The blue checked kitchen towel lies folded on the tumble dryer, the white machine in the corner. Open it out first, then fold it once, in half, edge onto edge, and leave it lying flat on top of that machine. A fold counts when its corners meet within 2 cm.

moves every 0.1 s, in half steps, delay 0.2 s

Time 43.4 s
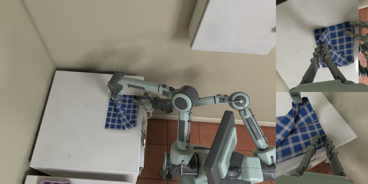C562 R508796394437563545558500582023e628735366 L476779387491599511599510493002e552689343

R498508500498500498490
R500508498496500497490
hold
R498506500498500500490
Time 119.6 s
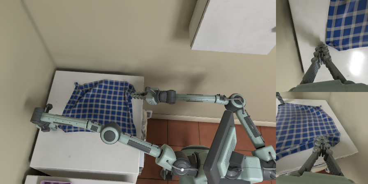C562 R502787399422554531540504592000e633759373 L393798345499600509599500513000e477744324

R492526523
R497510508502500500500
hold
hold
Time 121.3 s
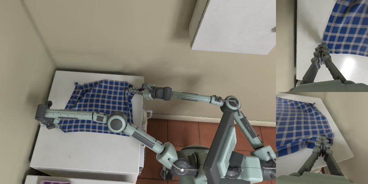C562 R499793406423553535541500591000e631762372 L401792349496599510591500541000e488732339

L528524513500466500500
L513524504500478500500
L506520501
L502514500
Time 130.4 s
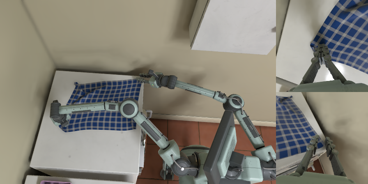C562 R512792427434560546558500582024e632759372 L408797352493599509579500562000e497730350

R507534507
R507526507
R507522507
R505518507497502495500
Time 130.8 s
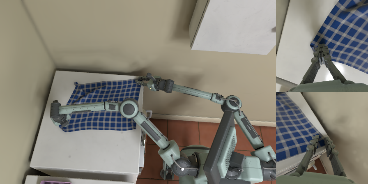C562 R512797427437560549562500579024e631761372 L408797352493599509579500562000e497730350

R500514502
R489512490
R486512487496502497490
R488510490498500498490
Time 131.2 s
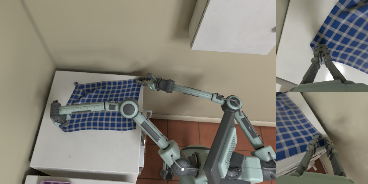C562 R512797427437560549562500579024e631761372 L408797352493599509579500562000e497730350

R493508495498500498490
hold
hold
R498508500498498500492
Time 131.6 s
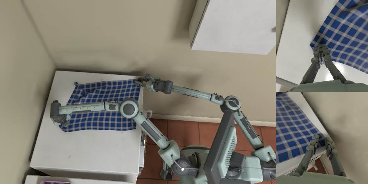C562 R510797425438560550563500578023e630760371 L408797352493599509579500562000e497730350

hold
hold
R498508500498500498500
hold
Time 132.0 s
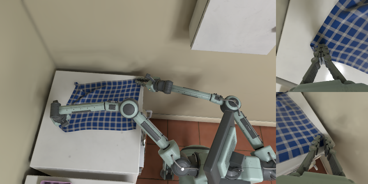C562 R510797425438561549562500578014e630760371 L408797352493599509579500562000e497730350

R498508498
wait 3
R498508500498500500495
hold
R498508498
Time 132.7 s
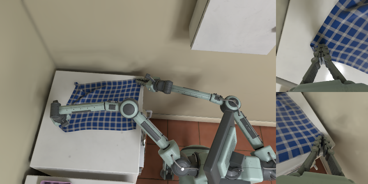C562 R510797425438561549562500578006e630760371 L408797352493599509579500562000e497730350

hold
hold
hold
hold
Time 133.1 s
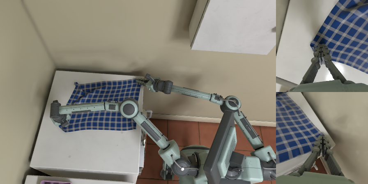C562 R510797425438561549562500578001e630761371 L408797352493599509579500562000e497730350

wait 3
L496506497
L495506495
L491504490
L487504484
L481504481
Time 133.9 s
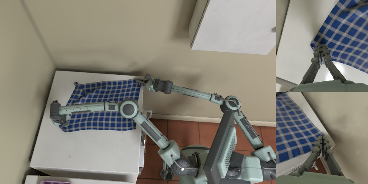C562 R510797425438561549562500578001e630761371 L408797351493599509579500561000e497730349

L477506478
L475506478
L473506477
L473506477
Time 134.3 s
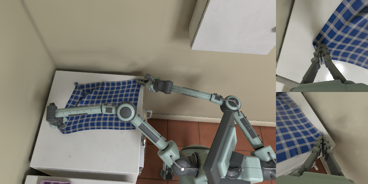C562 R510797425438561549562500578001e630761371 L404797347493599510579500561000e493732345

L473506477
L475506480
L479506482
L482506485
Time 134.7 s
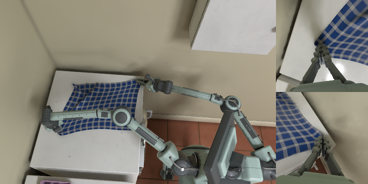C562 R510797425438561549562501578001e630761371 L399797343493599510579499561000e488734340

hold
L493506495
L495508495
hold
